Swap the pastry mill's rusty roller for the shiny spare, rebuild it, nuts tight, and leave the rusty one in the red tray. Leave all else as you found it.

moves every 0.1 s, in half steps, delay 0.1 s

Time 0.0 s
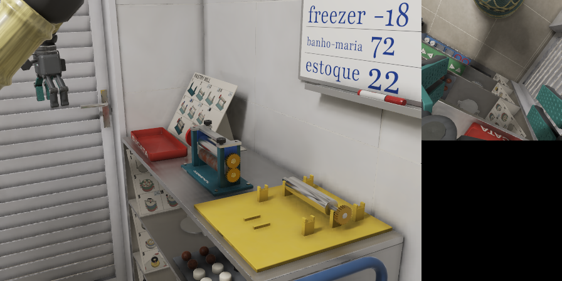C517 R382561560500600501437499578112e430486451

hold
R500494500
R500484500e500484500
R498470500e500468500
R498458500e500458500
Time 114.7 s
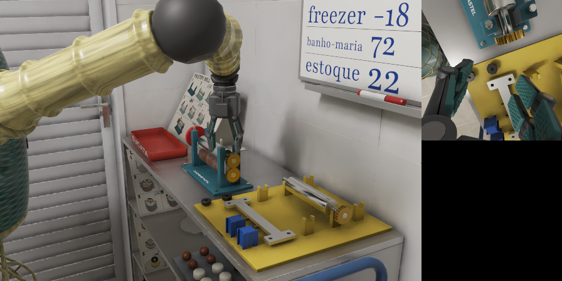C517 R512587532500600499598500482062e494502416

R484486590500462500500
R486494592500462500500
R486504592502464500500
R484510592502464500500
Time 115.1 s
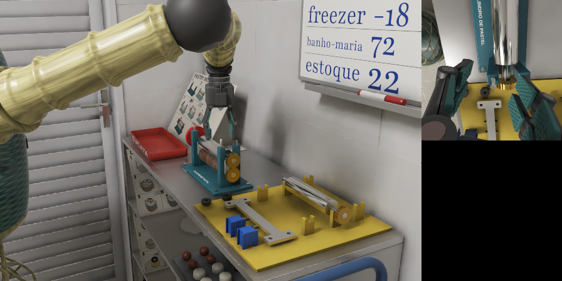C517 R509585555500600499599501514062e498500439

R484518590502464498500
R486524586502466498500
R491522566502474500500
R493516544502482500500
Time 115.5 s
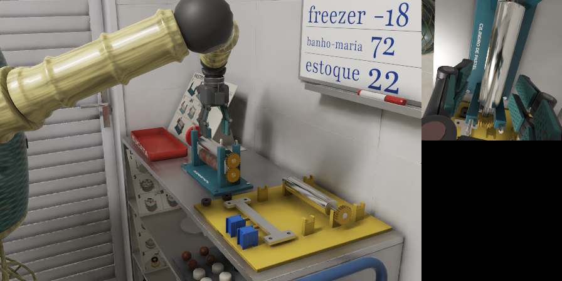C517 R506589571500600500593500536062e499502454

R498508520
hold
R500498500500500500500
hold
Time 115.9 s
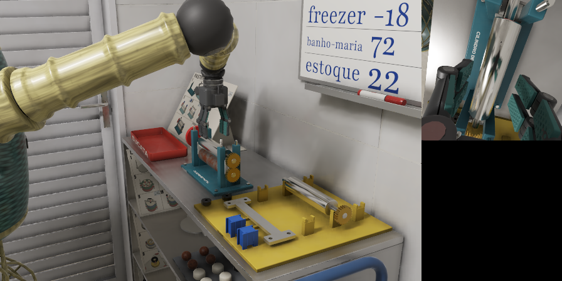C517 R505590575500600500591500541062e499504459

hold
R498516500
R498536500
R498556500
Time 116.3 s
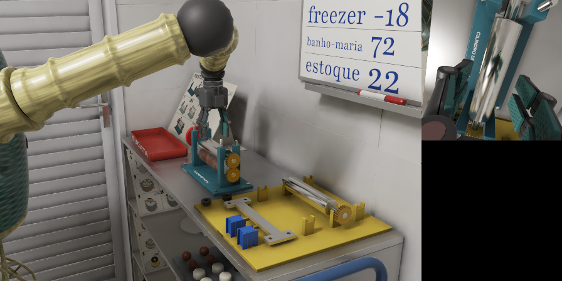C517 R505594575500600500591500541062e500505460

R498566500e512536506
R500554500
R500532500
R498512500
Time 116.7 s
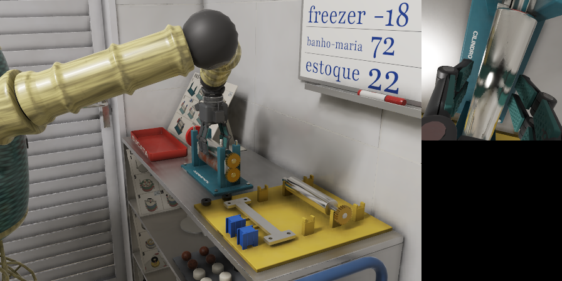C517 R505605575500600500591501541062e502511462

R498502500
hold
R500500500500500500470
hold
